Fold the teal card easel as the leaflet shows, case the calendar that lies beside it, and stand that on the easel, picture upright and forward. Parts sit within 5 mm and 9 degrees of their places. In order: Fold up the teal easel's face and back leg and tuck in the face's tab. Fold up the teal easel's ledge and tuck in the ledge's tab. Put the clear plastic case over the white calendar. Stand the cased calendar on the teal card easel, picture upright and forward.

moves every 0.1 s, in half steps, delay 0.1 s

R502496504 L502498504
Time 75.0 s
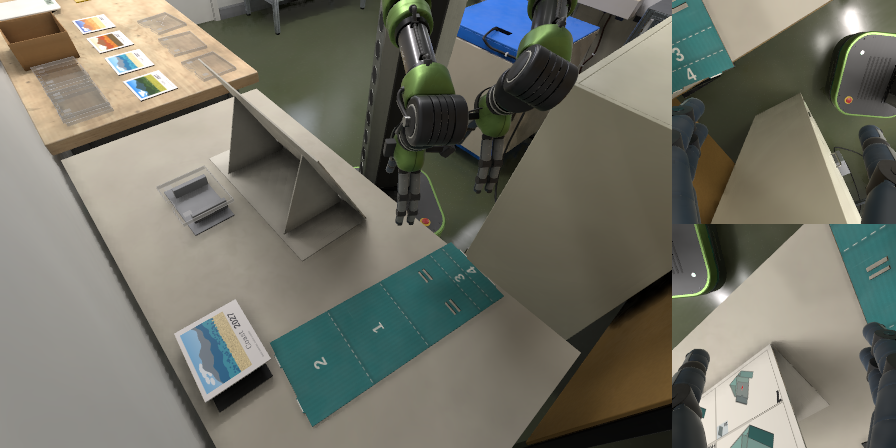C551 R539632380500600500510500401126t500425646i512574647m488574647e533546444 L578621393500600500490500599126t500575645i512426647m488426647e610539453

B503497501
B510490504
B519480508
B528471511
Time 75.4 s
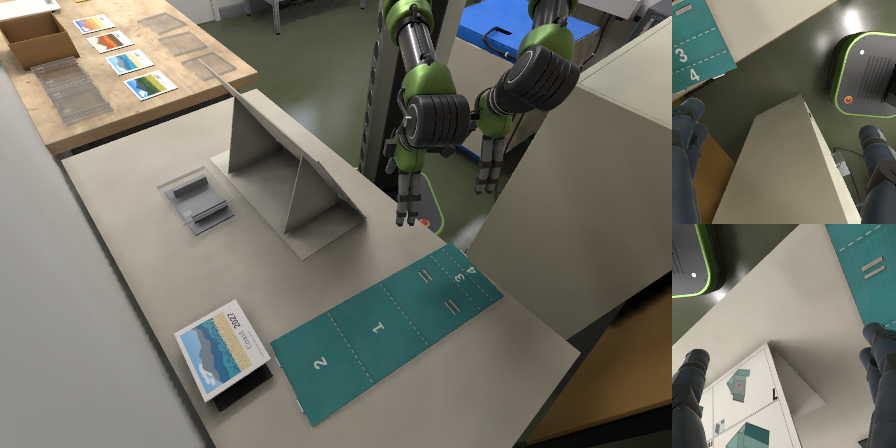C551 R538631377500600500511500401126t500425646i512574647m488574647e530546438 L577621390500600500489500599126t500575645i512426647m488426647e607538448

B535463514
B541458516
B543455517
B543455517
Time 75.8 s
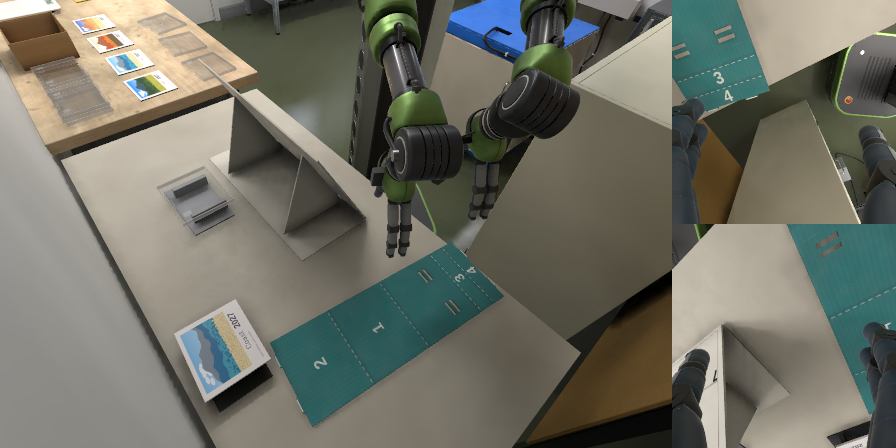C551 R529632355500600500516500401126t500425646i512574647m488574647e520545418 L567622370500600500484500599126t500575645i512426647m488426647e596538431

L504496509 B541458516
R504494509 B536463515
B529470512
B521479508
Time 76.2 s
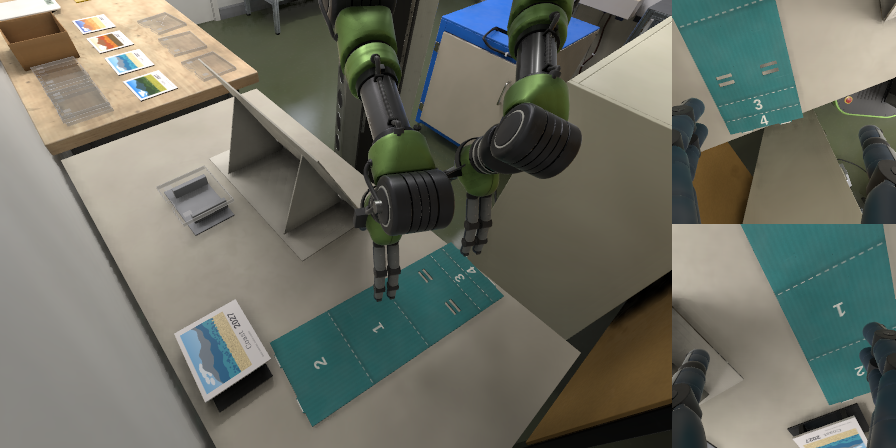C551 R523633335500600501520501402126t500425646i512574647m488574647e510546399 L560622352500600501480500598126t500575645i512426647m488426647e586539416

B512489504
B506495501
B509496499
B519493497
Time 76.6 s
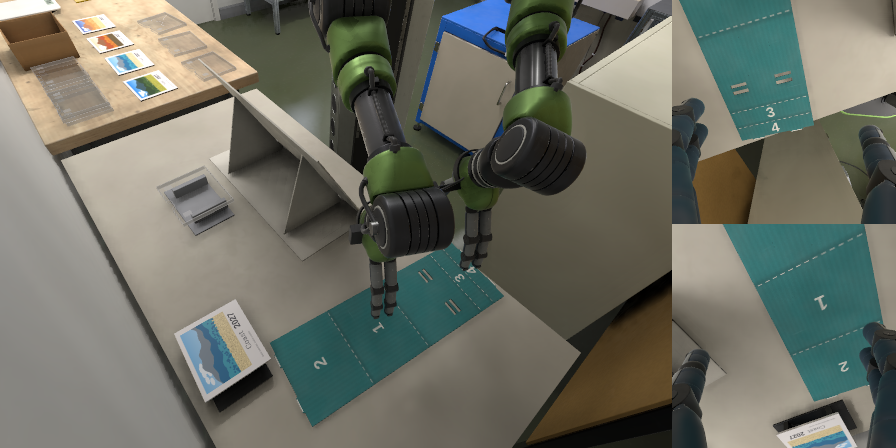C551 R522632331500600500521500402126t500425646i512574647m488574647e508547394 L559621348500600500479500598126t500575645i512426647m488426647e584540411

B529489495
B537485493
B543483492
B545483492
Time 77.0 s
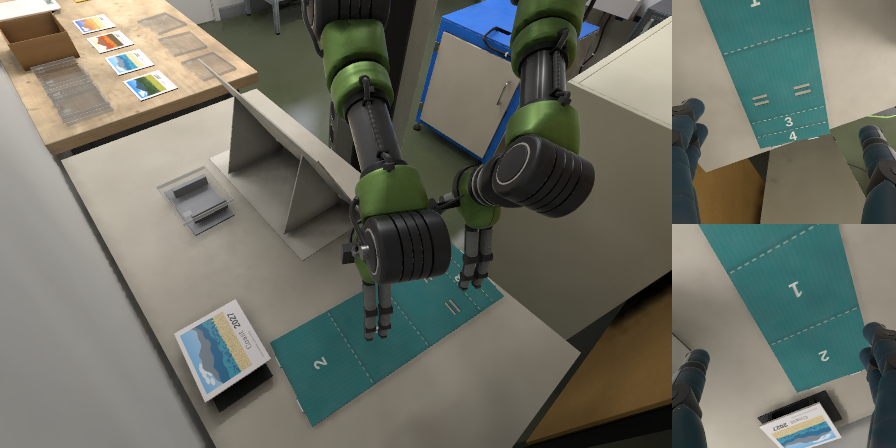C551 R516632316500600500519500402126t500425646i512574647m488574647e504545377 L554621332500600500481500598126t500575645i512426647m488426647e580538393

B543484492
B538485493
B531488494
B522492496
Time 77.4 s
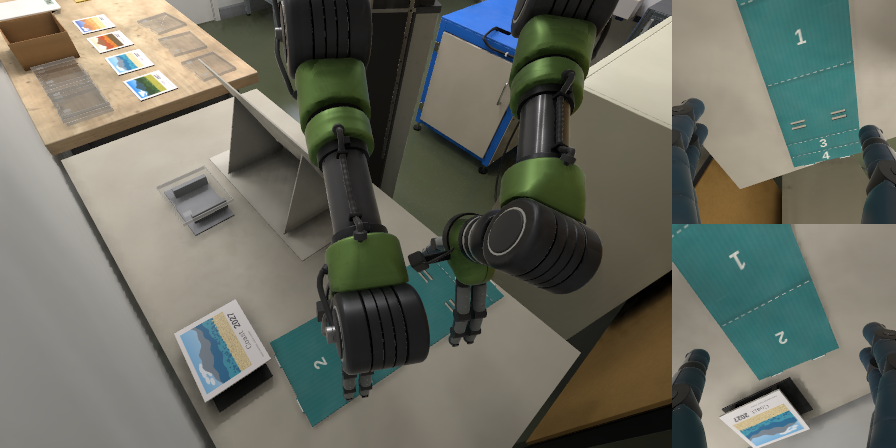C551 R509633298500600501517500401126t500425646i512574647m488574647e499547362 L547622314500600501483500599126t500575645i512426647m488426647e575539377

B512496498
hold
hold
hold
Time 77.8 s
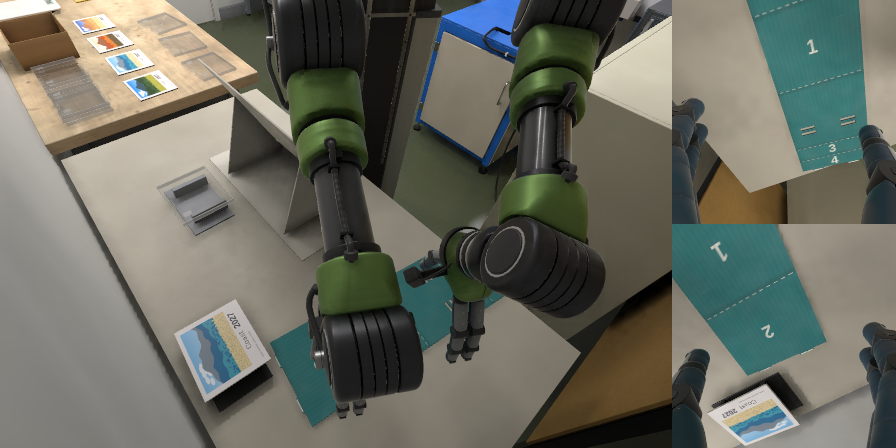C551 R508632296500600500517500401126t500425646i512574647m488574647e498547359 L546622311500600500483500599126t500575645i512426647m488426647e574539373

hold
hold
hold
hold
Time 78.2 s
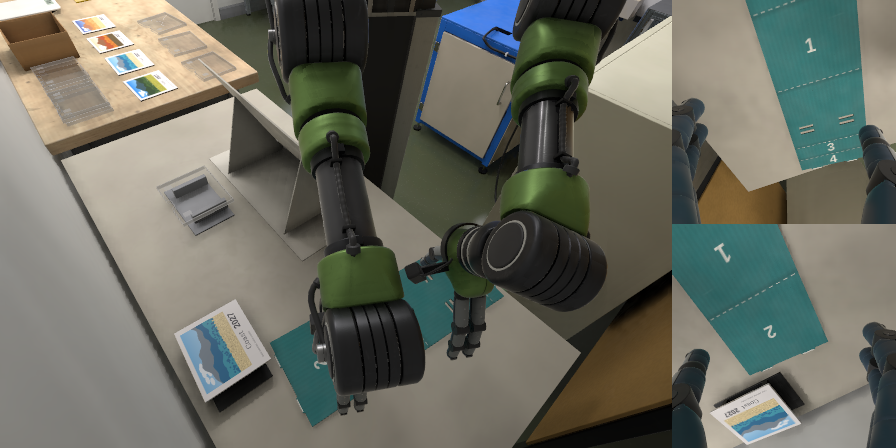C551 R508632296500600500517500401126t500425646i512574647m488574647e498546358 L546621311500600500483500599126t500575645i512426647m488426647e574538373

hold
hold
hold
R502492504 L502492506
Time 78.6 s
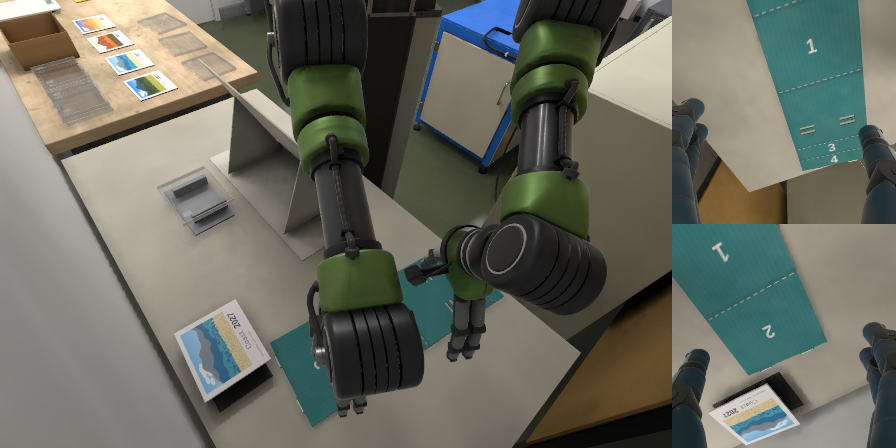C551 R508632296500600500517500401126t500425646i512574647m488574647e498546359 L546621311500600500483500599126t500575645i512426647m488426647e574539373

R501482502e501476491 L503482503e499476492
R501470502e501462491 L503470501e499462492
R502464504e501456491 L501466502e499454492
R500474506e501466493 L502474506e499466492
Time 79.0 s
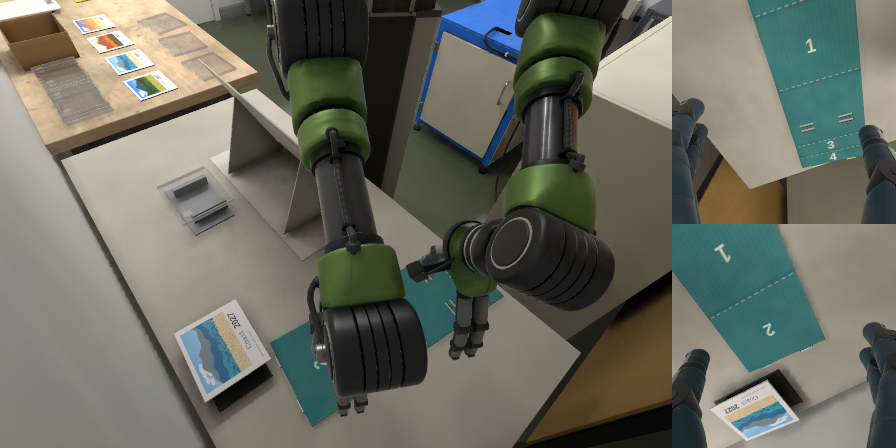C551 R508629295500600500517500401126t500425646i512574647m488574647e498542359 L546618311500600500483500599126t500575645i512426647m488426647e574535373

hold
L502494506
hold
hold
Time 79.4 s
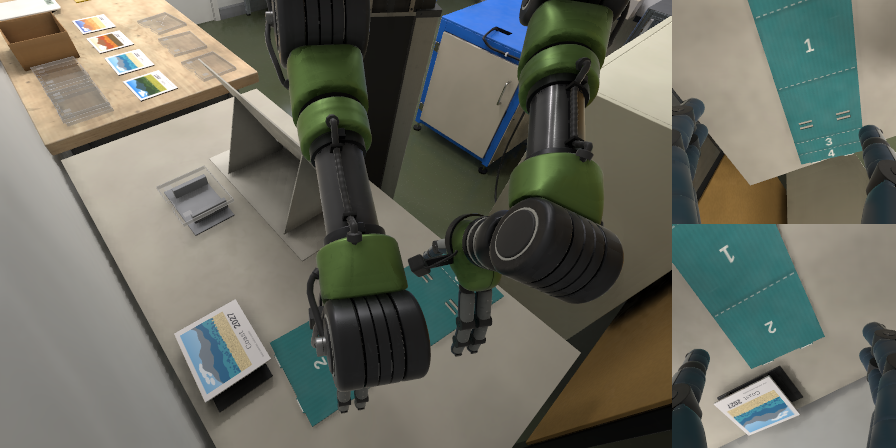C551 R508627296500600500517500401126t500425646i512574647m488574647e498541359 L547616311500600500483500599126t500575645i512426647m488426647e574533372

hold
hold
R491518495489482489500t500506500i500494500m500494500 L530532526507486512500t500495500i500505500m500505500
R483538485479464481500t500512500i500488500m500488500 L558566552514474524500
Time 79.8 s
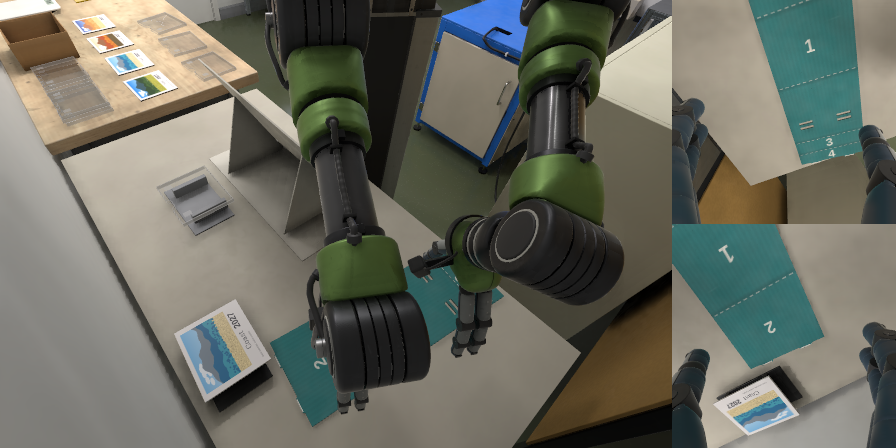C551 R508628295502600499519499402126t500426646i512572647m488572647e498541359 L547617311499600501482499598126t500574646i512427647m488427647e575534373

R475552482474448474500t500511500i500489500m500489500 L581594575520460533500t500495500i500505500m500505500
R474550485472442475500t500511499i500490499m500490499 L581600585518456538500t500497501i500502501m500502501
R475542491474436478500t500511500i500489500m500489500 L576602594512452538500t500488503i500509502m500509502
R476536499477434481500t500511500i500489500m500489500 L564600597502452536500t500496501i500503501m500503501
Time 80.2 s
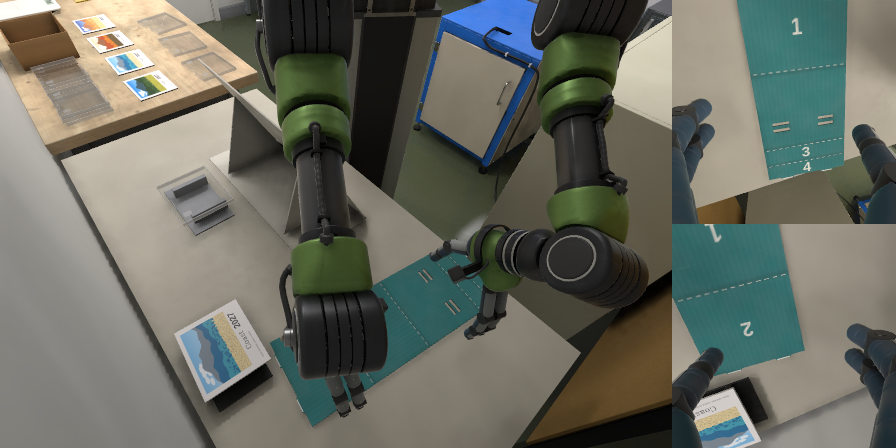C551 R504637292519597488547480414099t500441646i512557647m488557647e494546363 L559634324478597508461483591117t500567647i512433648m488433648e589547383

R479528507479432487500t500512500i500488500m500488500 L544586584480462524500t500490502i500508502m500508502
R481522512484432492500t500511500i500489500m500489500 L523566566459474511500t500506498i500496499m500496499
R483516516485430495500t500511500i500489500m500489500 L517542551447476503500t500506498i500496498m500496498
R484512518487430499500t500512500i500488500m500488500 L520524548445470503500
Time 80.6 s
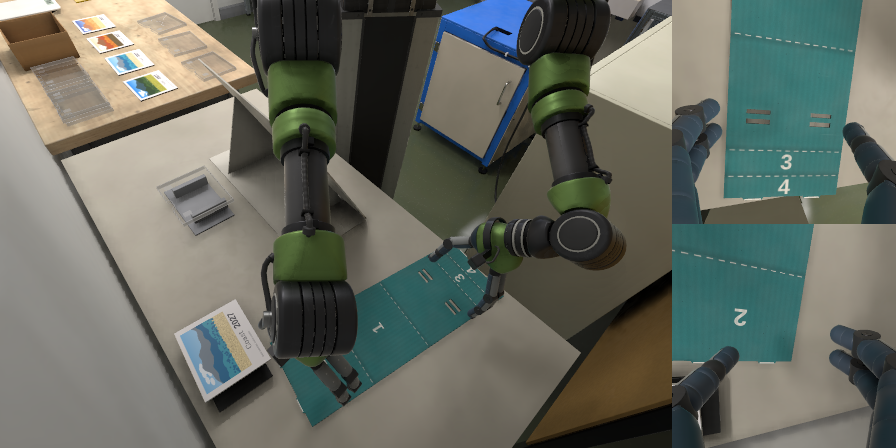C551 R501641292530595488574469441072t500455646i512544647m488544647e491550369 L565647336468594487446494584114t500566647i512435648m488435648e595562409

R484512520488430503500t500512500i500488500m500488500 L532514552454458510500
R486510519490430506500t500512500i500488500m500488500 L541508557466452518500
R487508516491430510500t500512500i500488500m500488500 L533504543481464517500
R489508515492430512500t500512500i500488500m500488500 L519502525
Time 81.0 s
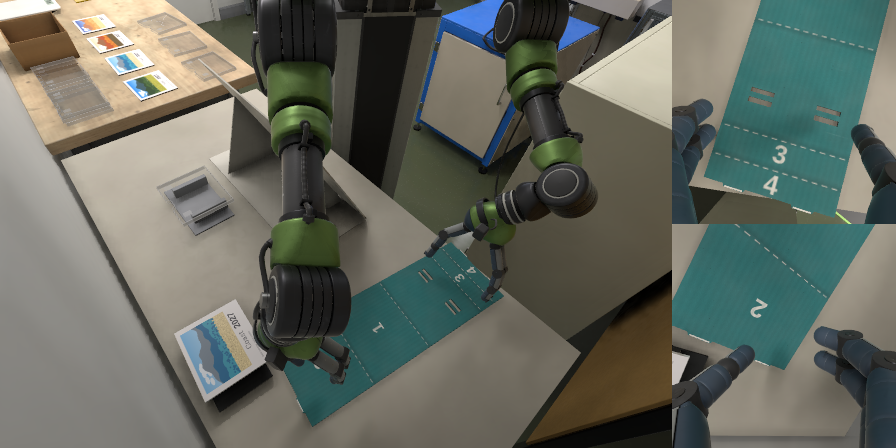C551 R499643295532595496592468477044t500469646i512530647m488530647e491554375 L570648344468586460427506569119t500568646i512433646m488433646e596568435

R488506514491430515500t500512500i500488500m500488500
R488506512492430516500t500508498i500494499m500494499 L501500502498498501500
R487504510492430518500t500503500i500497500m500497500
R487502510493432520500t500506498i500495498m500495498
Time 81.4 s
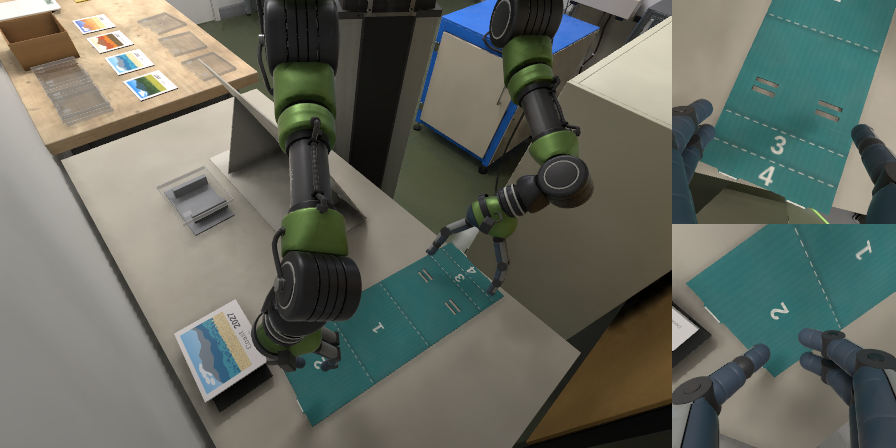C551 R496644297524597503595476518023t500480645i512520646m488520646e492557380 L571648344469585457425506566119t500568646i512433646m488433646e596568437

R487500505494432522500t500514495i500489496m500489496
R486498504494436522500t500503499i500497499m500497499
R490498502494454518500t500507498i500494499m500494499
Rt500492503i500505502m500505502
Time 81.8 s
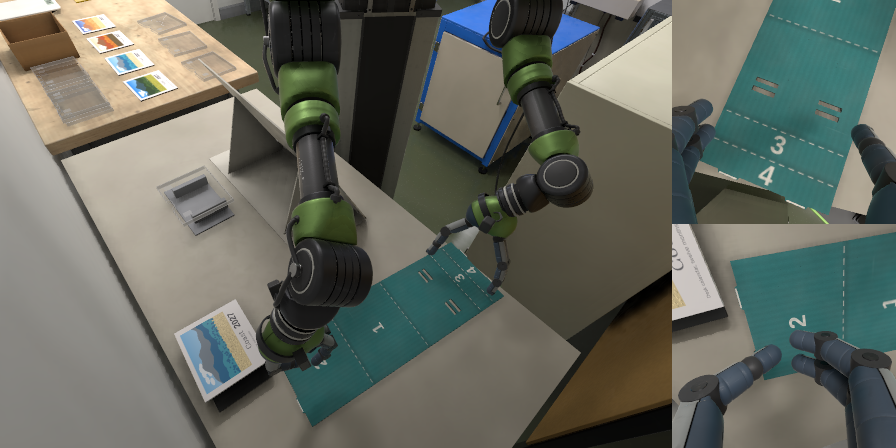C551 R494644298510599506585488552009t500488643i512514645m488514645e492559385 L571648344469585457425506566119t500568646i512433646m488433646e596568437

Ri500504502m500504502
R498498501
hold
hold
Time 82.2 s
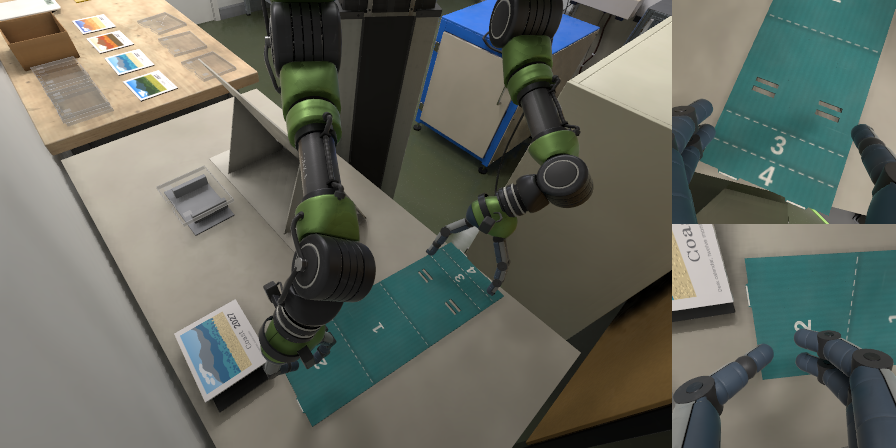C551 R493645297508600505583490555019t500482645i512517646m488517646e492560386 L571648344469585457425506566119t500568646i512433646m488433646e596568437

hold
hold
R500496504 L500500504
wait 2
R502498504
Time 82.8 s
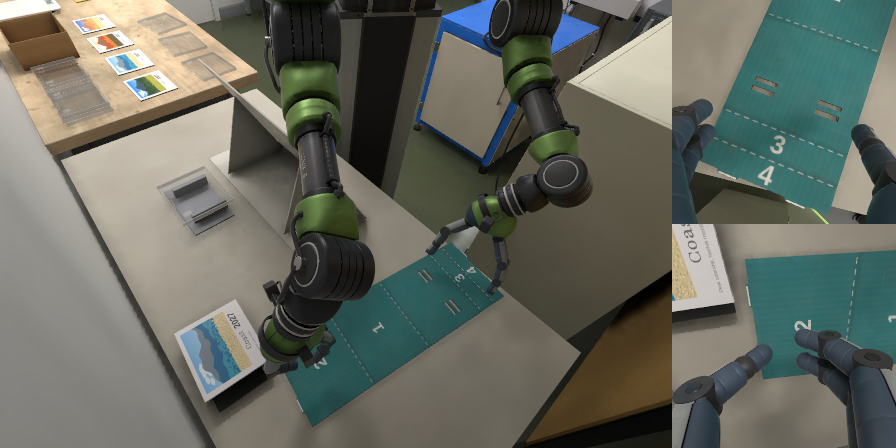C551 R493644298508600505583490555019t500481645i512517646m488517646e492560386 L571649345469585457425506566119t500568646i512433646m488433646e596568437

hold
L501498502
hold
L499512503
L496538502497500503500
L494554500495500504500
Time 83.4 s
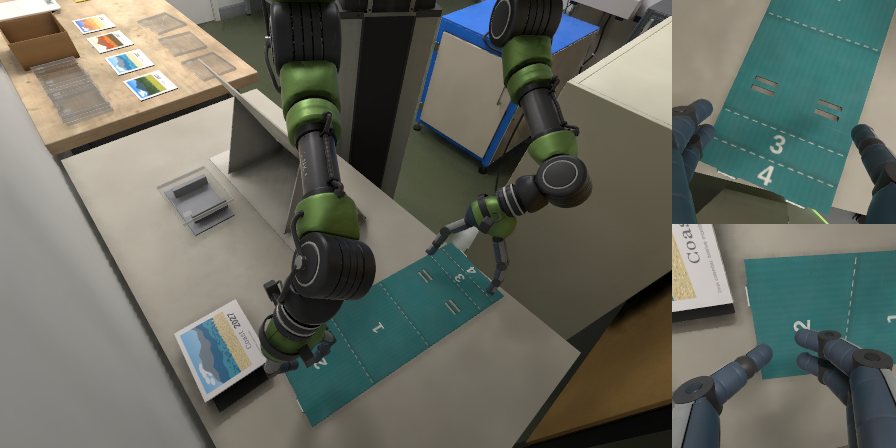C551 R494644298508600505583490555019t500481645i512517646m488517646e492560386 L570651345468584457425506566119t500568646i512433646m488433646e596568436

L496554500493498505500
L498542501
L499528503
R499504503503500497500 L505516511495500504500
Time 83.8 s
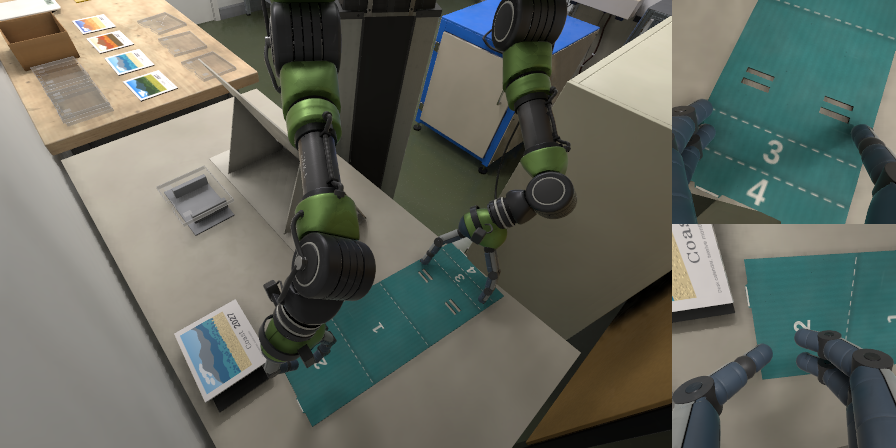C551 R494644298508599505583490555019t500481645i512517646m488517646e492560386 L570658344467582454425506566119t500569646i512433646m488433646e597568433

R496514500505500491500 L516510528490498506500
R495524498508500488500 L524510542486496508500
R492528497509500485500 L532510552484494509500t500499500
R492528497510500483500 L527512545486496508500
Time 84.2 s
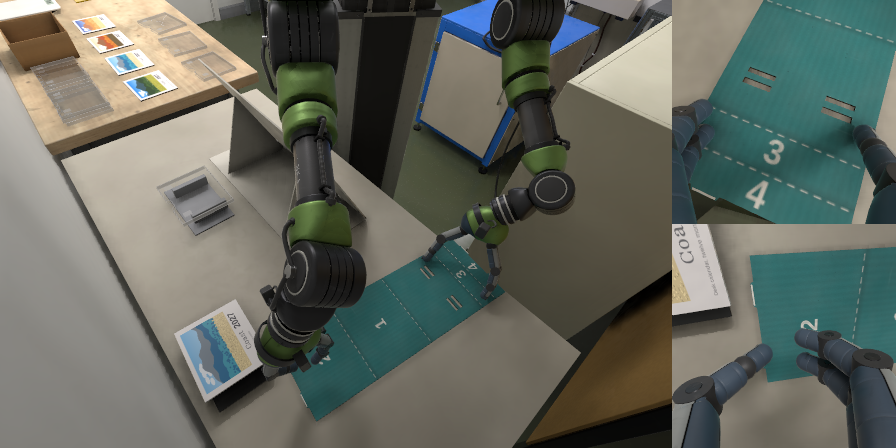C551 R493648298514599509582483554019t500481645i512517646m488518646e491558382 L573658348462577449423505564120t500570645i512433646m488432646e597568438

R492528497510500483500 L520516533t500498501m500501501
R495522498509500485500 L510516520496500500500
Lm500502501
Lt500497501m500502501
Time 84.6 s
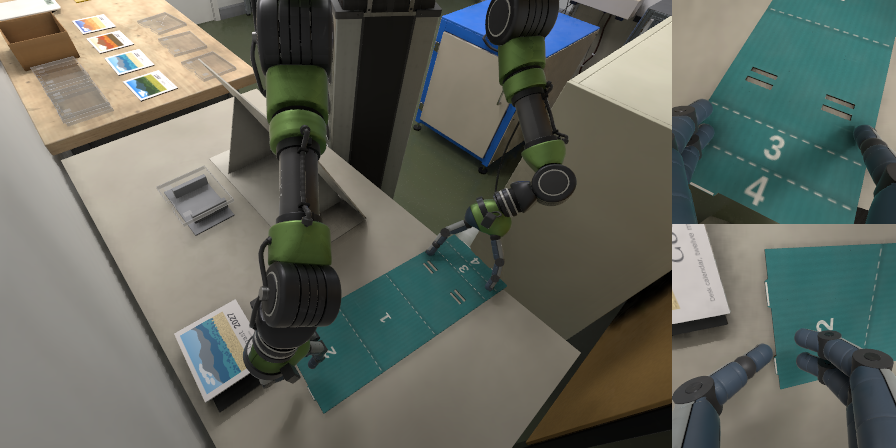C551 R492652297522596515581474553019t500481645i512517646m488518646e490555376 L575658351461573445422506563121t500570645i512433646m488432646e596568441

hold
Lt500496501
hold
Lm500503501
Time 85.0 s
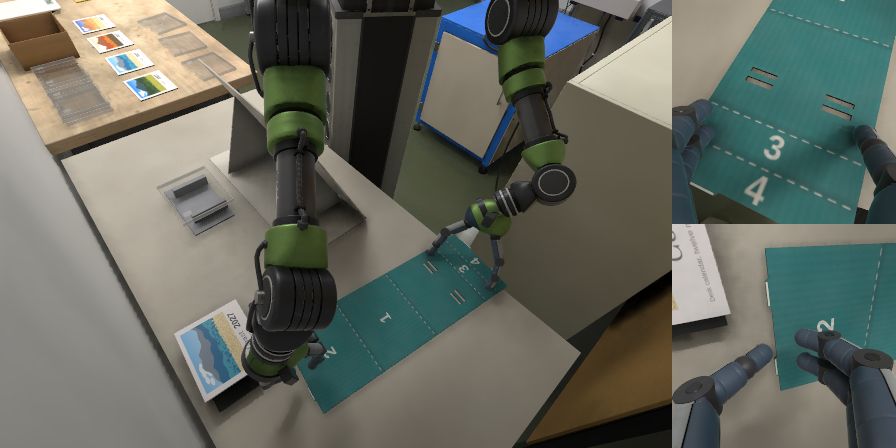C551 R492652297523596515580473553019t500481645i512517646m488518646e490554375 L575658351461573444422506563121t500570645i512433646m488431646e596568441

Lt500495501
R503498501
R504498500 L503516512t500495502
Lm500504501
Lt500494502
hold
Lt500494502
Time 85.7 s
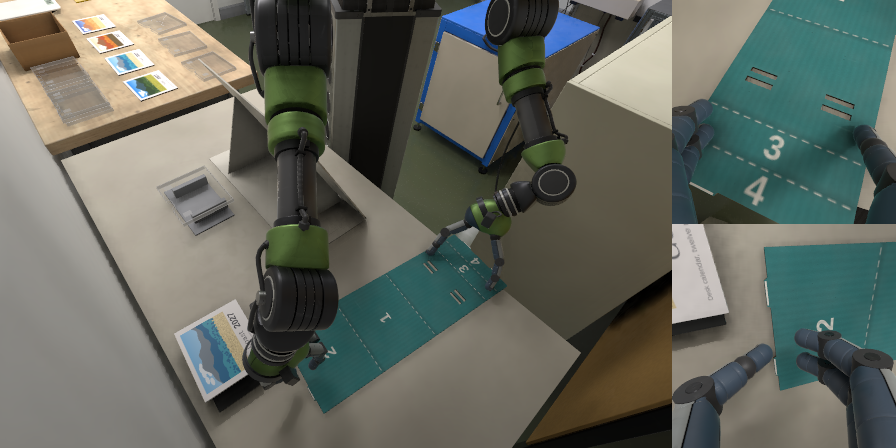C551 R492652297523596515580473553019t500481645i512517646m488518646e490554375 L575658351460573444422505563121t500570645i512433646m488431646e596568441

Lm500505501
R501500502 Lt500494502
R499510503
R494520502500502500500 Lt500493502
R493528503500504500500 Lm500506502
R492530501
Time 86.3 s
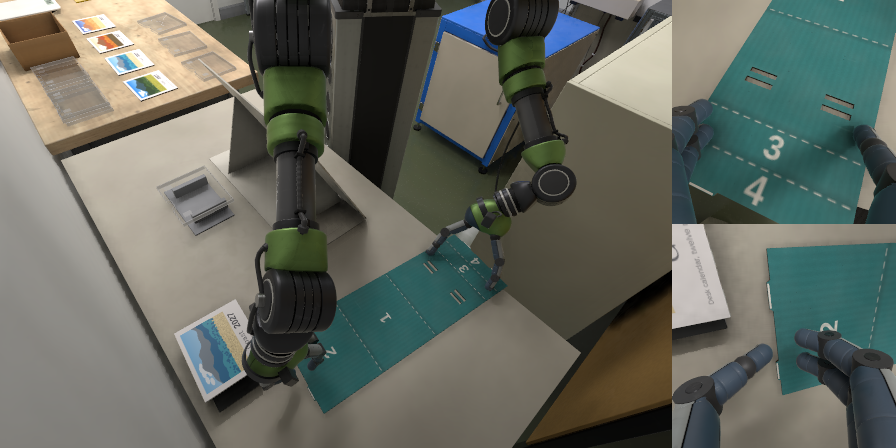C551 R491655297523596515581473552019t500481645i512518646m488518646e489553373 L575658351460573445422505563121t500570645i512433646m488431646e596568441

R495522504 Lm500507502
R501510502 Lt500493502
R510502509 Lt500492502
R519500514 Lm500508502
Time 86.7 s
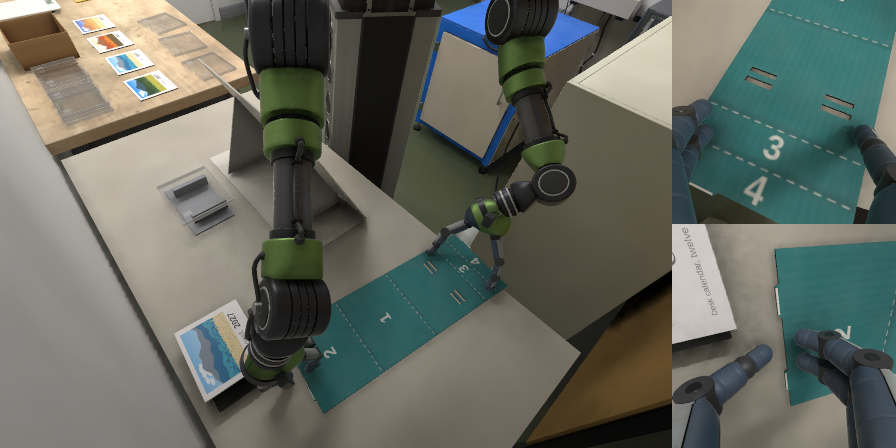C551 R491658297523596515581472551019t500481645i512518646m488518646e489551370 L575658351460573445422505563121t500569645i512433646m488431646e596568441

R525500518
R527498519 Lt500492503
R530498516 Lm500509502
R528498516
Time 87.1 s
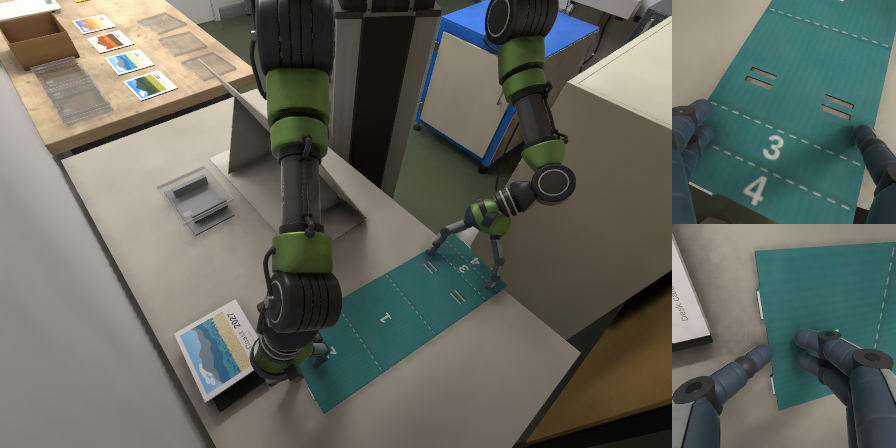C551 R495658300523596515581473552019t500481645i512518646m488518646e491554374 L575658351460573445422505563120t500569645i512433646m488431646e596568441

R522498510
Rt500502500 Lt500491502m500510503
hold
Rt500506499
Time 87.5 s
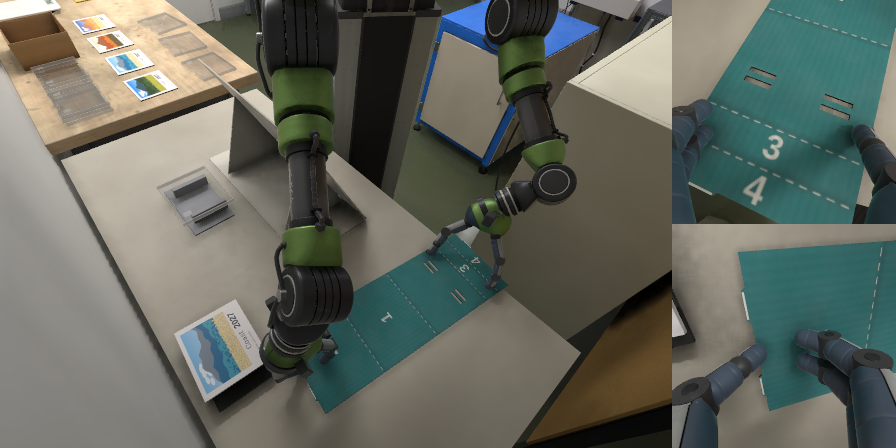C551 R497657301523596514581473552024t500477646i512518646m488518646e492555376 L575658352461573445422505562120t500568646i512433646m488431646e596568441

Rt500507499 Lm500511503
Rt500507499 Lm500511503
R505500507t500508498 Lt500493502m500512503
R510480509499500503500t500508498
R518456512495500509500t500509498
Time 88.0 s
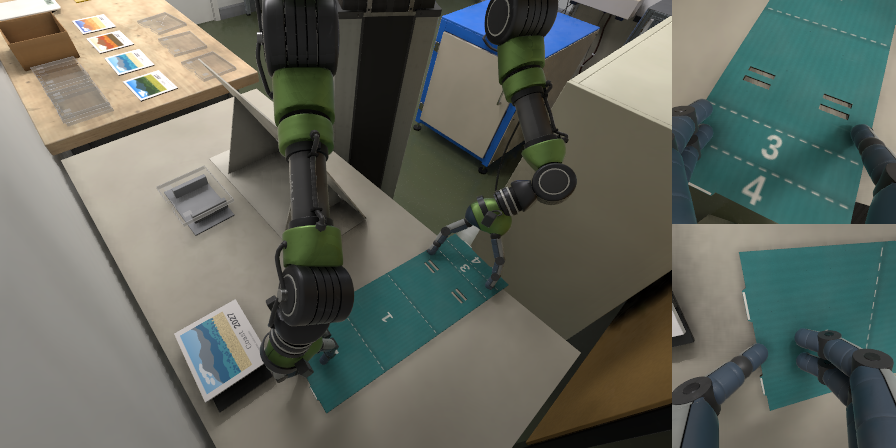C551 R497657301522597514582474552024t500477647i512518646m488518646e492556377 L575658352461574445422505563119t500568645i512433646m488431646e596568441

R527438517492500512500t500510497 Lm500513503
R534432525491500515500t500512497
R539436531492500516500t500514496 Lt500493502
R544442534491500519500t500517495 Lm500513504
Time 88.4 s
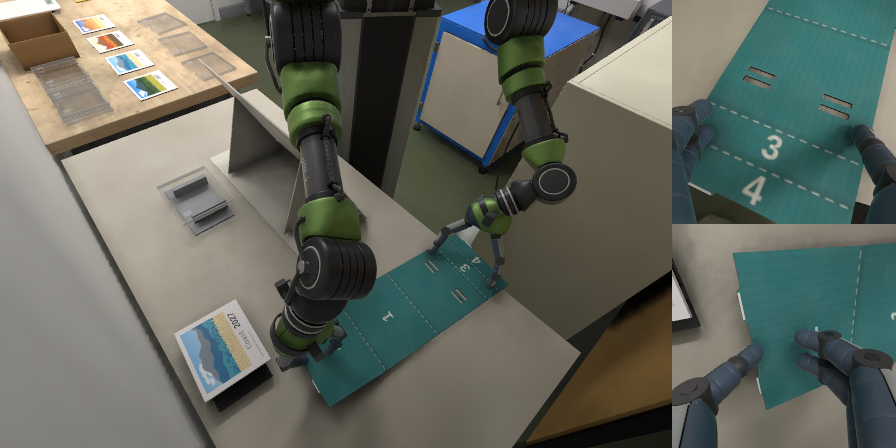C551 R500646303513599508583485553027t500473647i512518646m488518646e493561389 L575658352461574445422505563118t500568646i512433646m488432646e596568441

R551448535490502522500t500518495 Lt500494502m500513504
R552452530486500523500t500510497
R551456529483500527500t500496501 L497518503
R552464530484500528500t500492502
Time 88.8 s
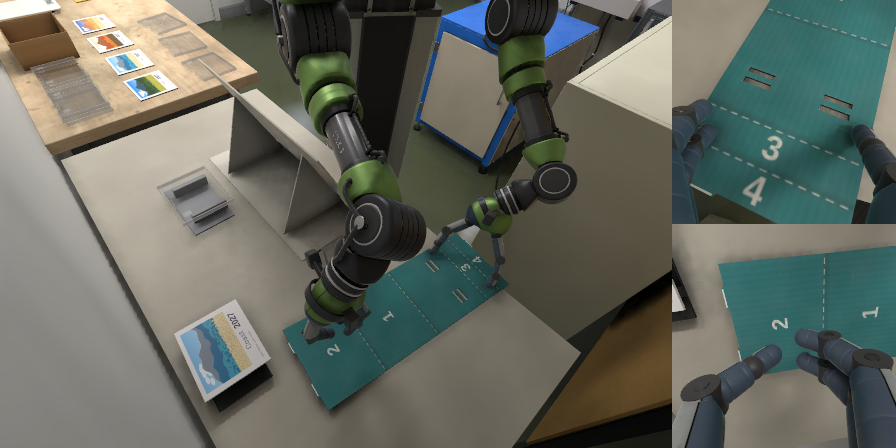C551 R508638309500600500585500553012t500488643i512518646m488518646e496564398 L576658352461574445422506563118t500568645i512433646m488433647e596568442

R554472530484500528500t500493502 Lt500494502
R554478532482500529500
R557486533483500531500t500498501
R558492534483500531500 Lm500511502
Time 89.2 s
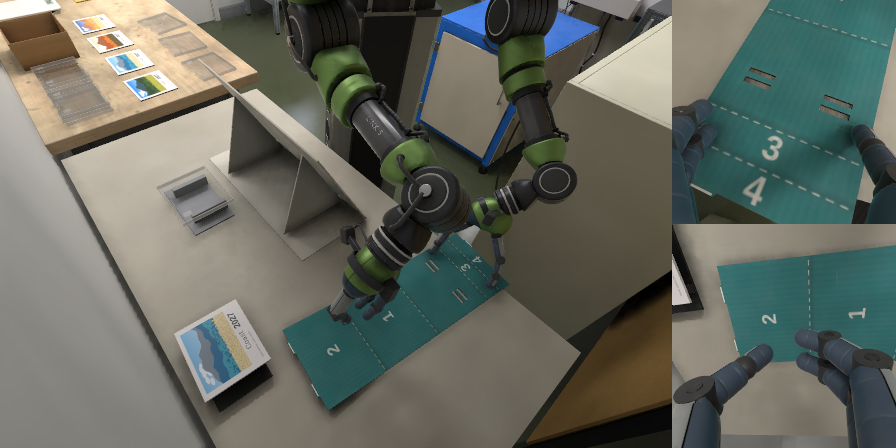C551 R517633314483598489583520552019t500482645i512518646m488518646e499565403 L576658352461574445422506563118t500568645i512433646m488433647e596568442

R560500534483500531500
R560506534481500532500
R560512536481500532500 Lm500510502
R555514533482500529500
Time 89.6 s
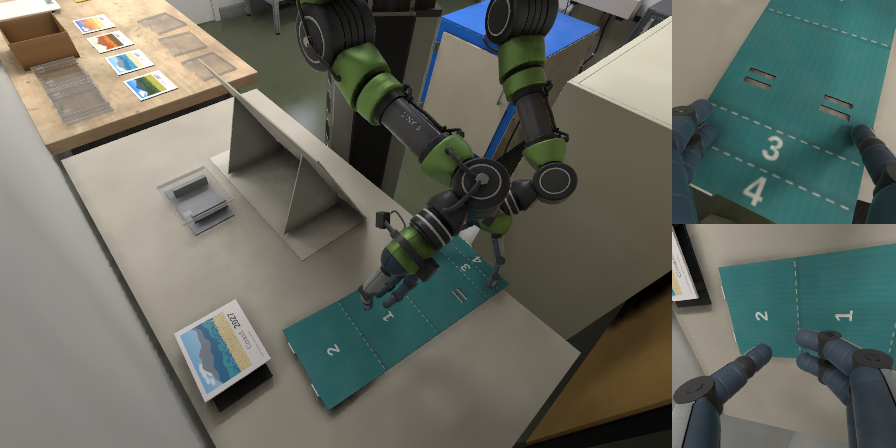C551 R526634320465591478577541549019t500481646i512518646m488518646e506564402 L576658352461574445422506563118t500568645i512433646m488433647e596568441

R539510525487500521500
hold
hold
hold
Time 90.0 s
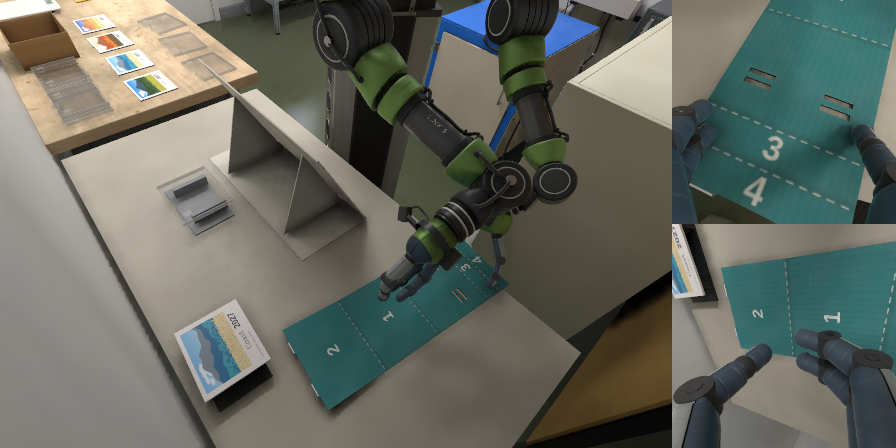C551 R531635323457586473573551546019t500481646i512518646m488518646e511562401 L576658352461574445422506563119t500569645i512433646m488433647e596568441

Lm500509502
hold
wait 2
R497504497 Lm500509503
hold
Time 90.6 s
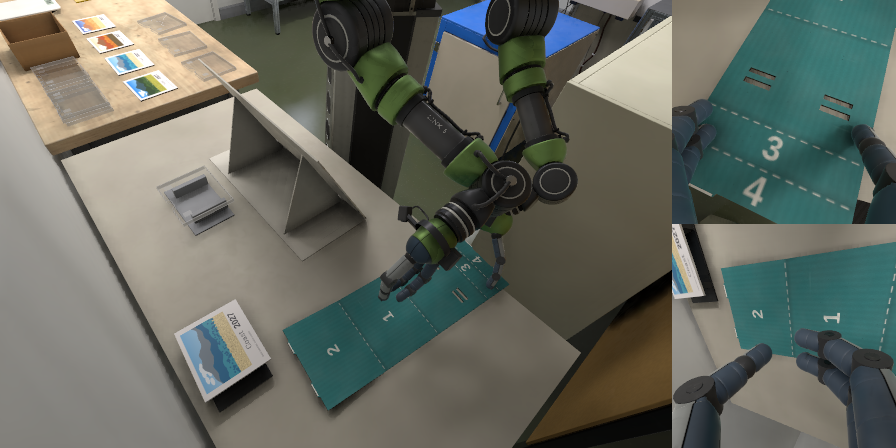C551 R531635323457586473573551546019t500481646i512518646m488518646e510562401 L576658352461574445422506563118t500568645i512433646m488433646e596568441

hold
hold
R498500501 Lm500508502
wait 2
R474504485507500486500
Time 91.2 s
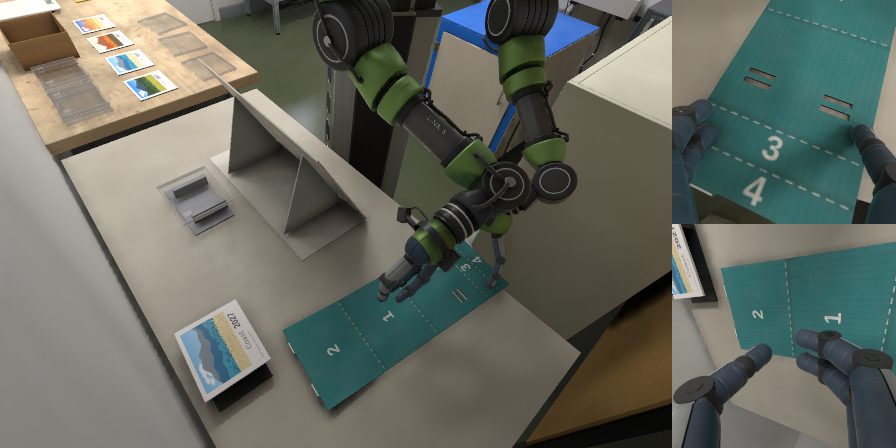C551 R531635323457586473573551546019t500481646i512518646m488518646e510562401 L576658352461574445422506563118t500568646i512433646m488433647e596568441

R450506469517500473500
R432508457521500463500
R426508453522500460500
R424510454522498460500 Lt500495502
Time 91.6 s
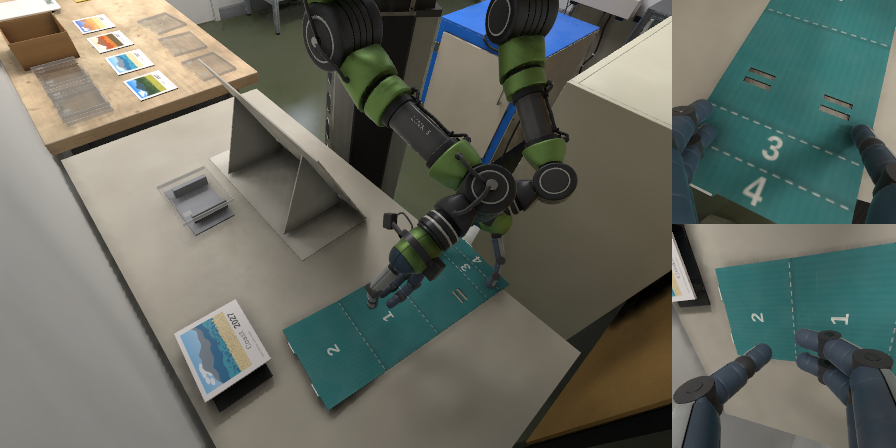C551 R523636318470594482579535550019t500481646i512518646m488518646e503564402 L576658352461574445422506563118t500568646i512433646m488433647e596568441

R424510452524498460500 Lm500507502
R424510452524498460500
R424510452522500460500
R424516454522500460500
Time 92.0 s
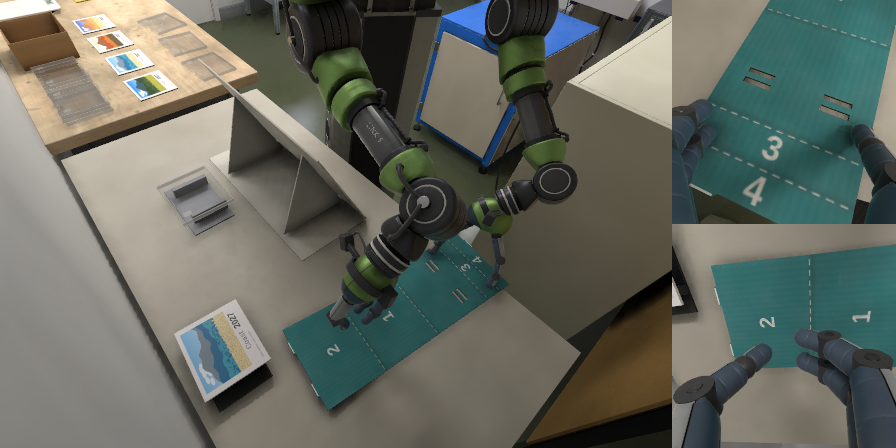C551 R511638310493600496584508554019t500481646i512518646m488518646e497564398 L576658352461574445422506563118t500568646i512433646m488433647e596568441

R425526455523500462500
R428542456521500463500
R433558459520500466500
R444564465517500469500
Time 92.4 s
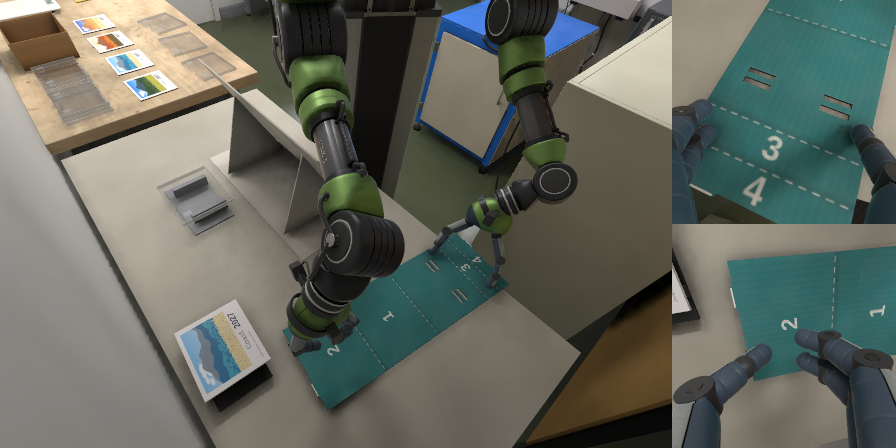C551 R500644303515598510583482553019t500481646i512518646m488518646e492560386 L576658352461574445422505563118t500568646i512433646m488433647e596568441

R459562474514500477500
R476556484509500485500
R489548494503500492500 Lm500506502
R497530499 Lt500496501
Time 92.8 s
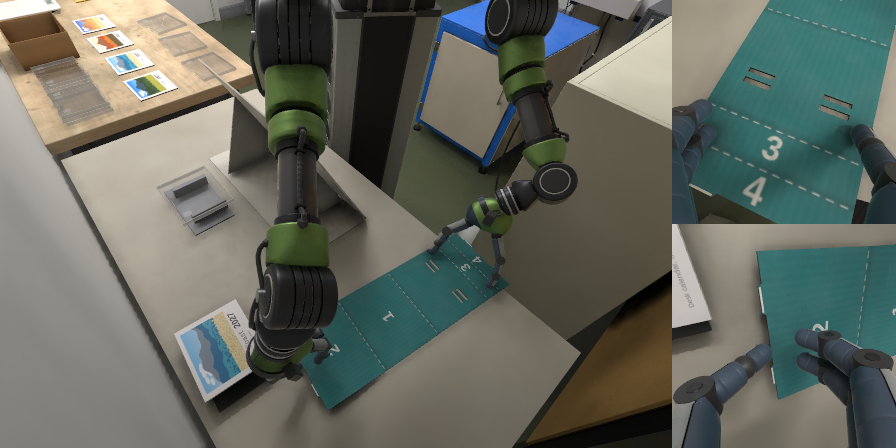C551 R494654299528594518579467551019t500481646i512518646m488518646e489552371 L576658352461574445422505563118t500568646i512433646m488433647e596568441

hold
R500504500
R500502500
hold
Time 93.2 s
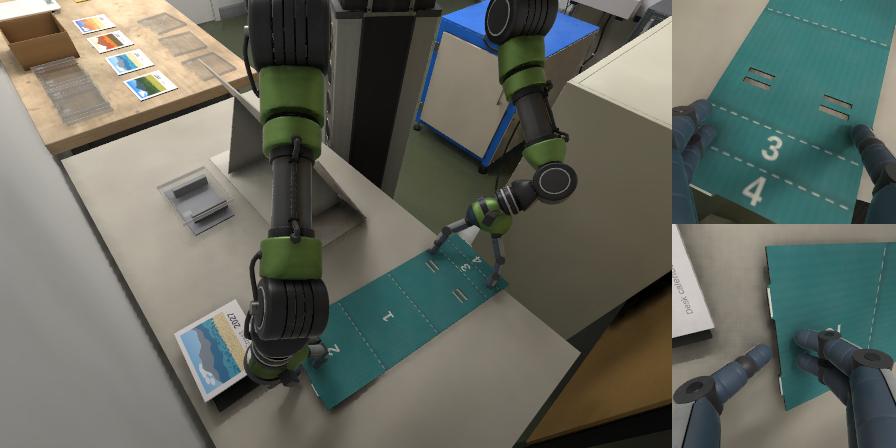C551 R493657299529594518579466551019t500481646i512518646m488518646e489551369 L576658352461574445422506563118t500568646i512433646m488433647e596568441

hold
R509502507
R518506512
R518506512 Lt500497501
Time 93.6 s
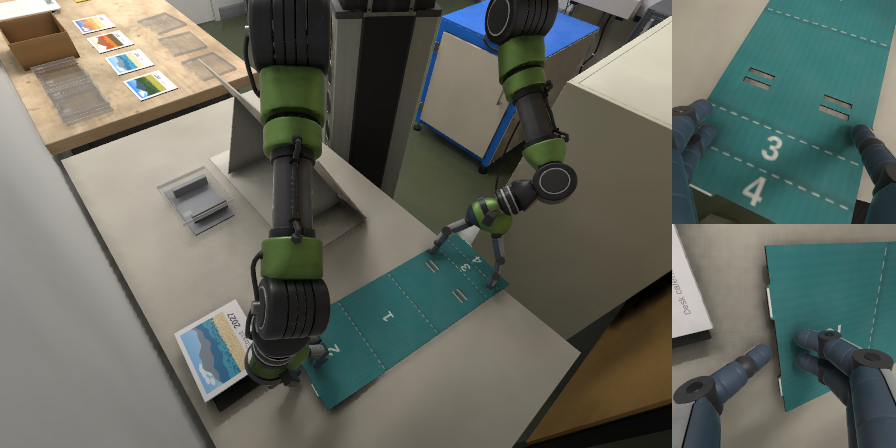C551 R494657299529594518579466551019t500481646i512518646m488518646e489551370 L576658352461574445422506563118t500568646i512433646m488433647e596568442

R511502506502500499500
R507486506504500494500
R507468506508500488500
R510450509507500486500t500504499
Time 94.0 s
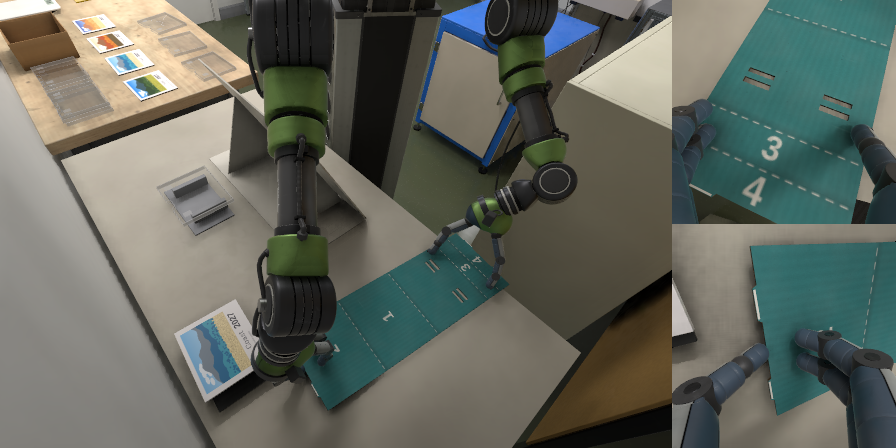C551 R496655300531593519578464550023t500477646i512518646m488518646e489552372 L576658352461574445422506563118t500568646i512433646m488433647e596568442

R515440511508500488500 Lm500506501
R523438519504500494500t500506498
R531438522502500499500t500507498
R540442529497500508500 Lm500506502
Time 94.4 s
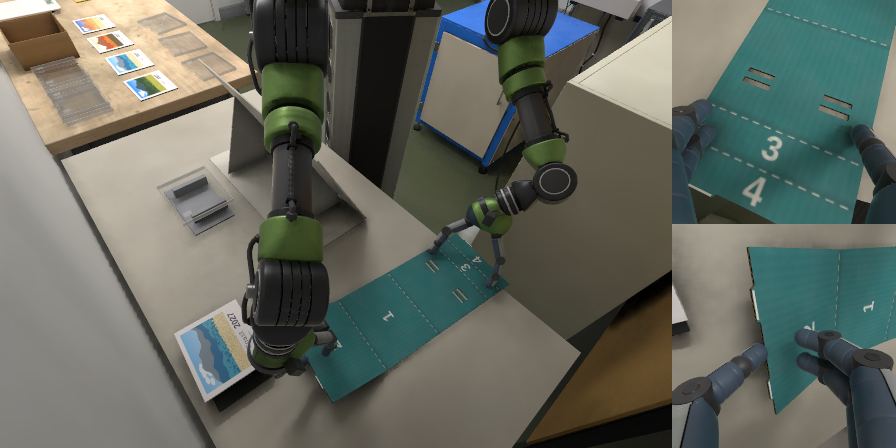C551 R498645302534592521577460549023t500477646i512518646m488518646e489557379 L576658352461574445423505563118t500568646i512433646m488433646e596568441

R549444534493500514500t500508498 Lt500498501
R554450536489500520500t500508498
R556456535487500525500t500506498
R558462534484500528500
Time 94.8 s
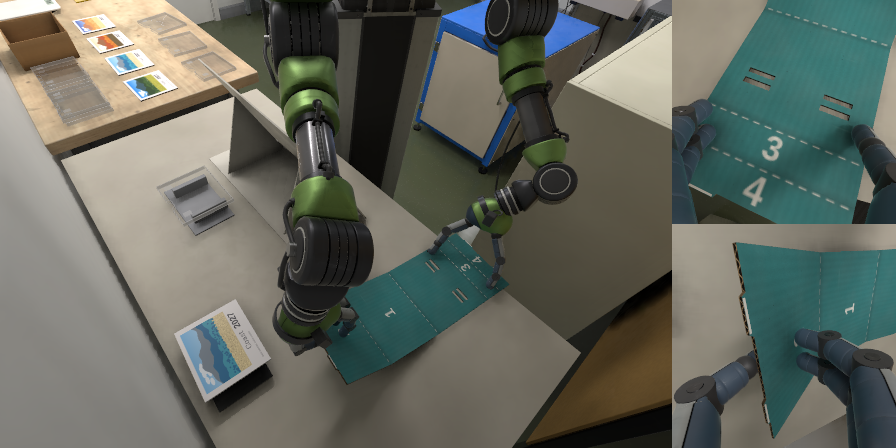C551 R506636307525596515581471551017t500484644i512518646m488518646e493562391 L576658352461574445422506563119t500569645i512433646m488433647e596568441

R561470537483500531500t500502500 Lm500505502
R563478541481500532500t500501500
R565486542479500533500t500500501
R565492542479500533500
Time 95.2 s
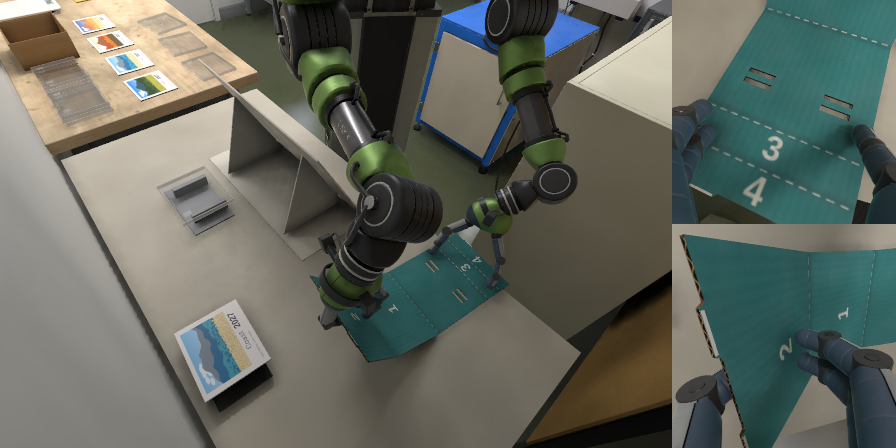C551 R515632312509599506584489553016t500484645i512518646m488518646e495564398 L576658352461574445422506563119t500569646i512433646m488433647e596568441

R567500541480500534500t500499500
R564508540482500534500 Lm500504502
R561516537481500532500
R543514525488500522500t500501500
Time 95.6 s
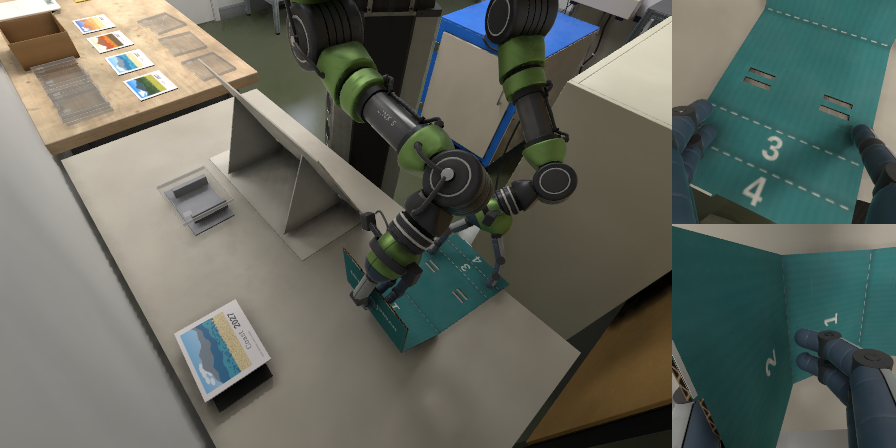C551 R526632320487599492584515553020t500480646i512518646m488518646e501565404 L576658352461574445422506563118t500568646i512433646m488433647e596568441

Lm500504501
hold
R503504501500500500500t500504499
hold
